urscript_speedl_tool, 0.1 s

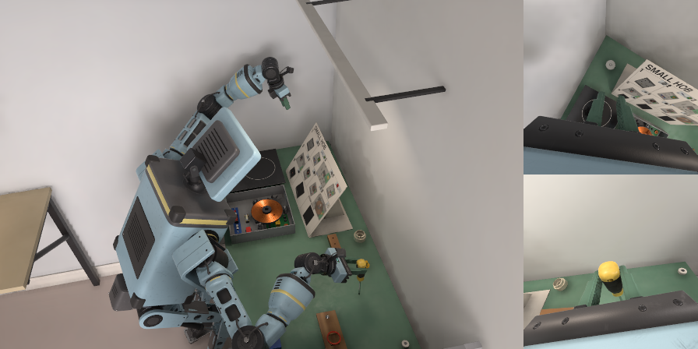R 238 1269 866, 87 45 23, 26 0 -97, 32. L 21 1101 1605, 27 96 12, 44 -1 -90, 22. Base. Camera 1454, -5 68 73, 100 8 0

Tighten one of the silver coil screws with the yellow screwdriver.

speedl(in_tool([-0.038, 0.002, -0.072, 0.04, 0.39, -0.03]), a=5) # right
rq_move(188) # right
speedl(in_tool([0.000, 0.000, 0.000, 0.00, 0.00, 0.00]), a=5) # left
rq_move(204) # left
set_base([0.000, 0.000, 0.00])
